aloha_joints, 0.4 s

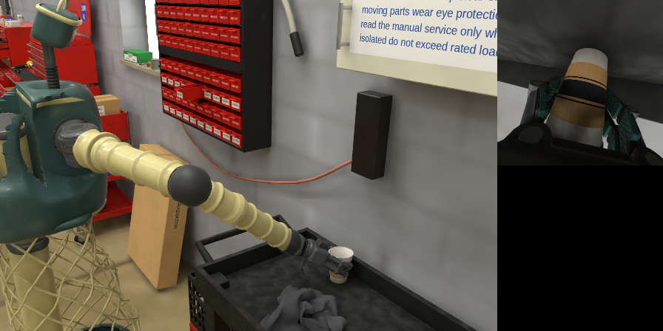R joints 100 76 40 88 -8 27 -60, 778 -780 68, 81 -31 -50, 36 93 0, 73. Torso joints 780. Camera -282 -1775 981, 52 78 -36, 83 -56 0
[1.750, 1.329, 0.697, 1.540, -0.145, 0.472, -1.045, 0.65, 0.780]

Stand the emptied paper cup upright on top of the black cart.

[1.742, 1.327, 0.700, 1.531, -0.153, 0.464, -1.032, 1.00, 0.780]
